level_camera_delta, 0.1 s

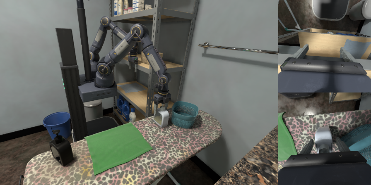R 166 460 755, 0 100 0, 85 0 53, 77. L -47 305 1238, 0 100 0, -53 0 85, 110. Camera 1197, 2 41 91, 100 -4 0

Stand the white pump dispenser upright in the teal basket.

R500502500500500500503 L500500500500500500500
